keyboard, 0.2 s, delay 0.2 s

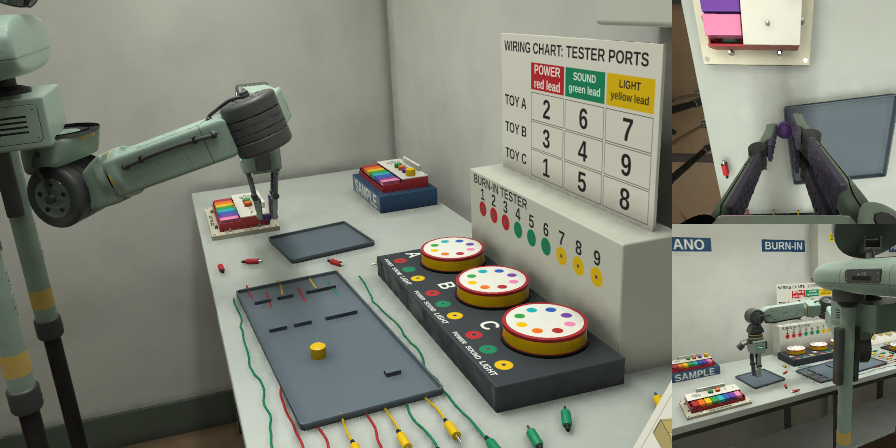R -194 443 1483, -1 100 -1, 97 1 25, 18. Base. Camera 522, -3 31 95, 100 9 0

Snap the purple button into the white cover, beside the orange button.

> a19 w48 x8
